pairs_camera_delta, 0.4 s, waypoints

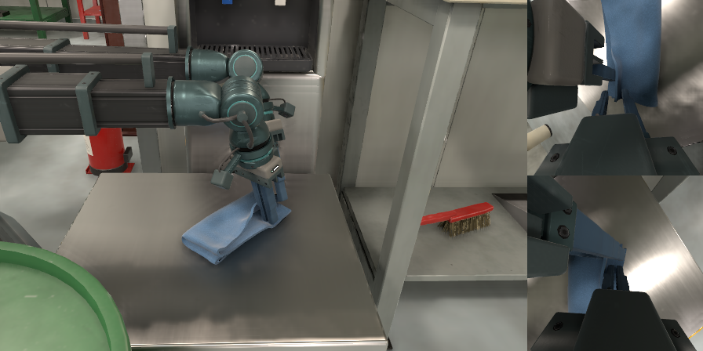R 11 74 763, 18 76 62, 74 31 -60, 4. L 21 37 782, 23 97 10, -70 9 71, 25. Camera 909, 3 -85 -52

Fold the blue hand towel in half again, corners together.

R: position x=+0 y=+0 z=+0 rotation rx=-0.1 ry=-0.1 rz=+0.1 grip=+3 | L: position x=+6 y=+2 z=-4 grip=+5
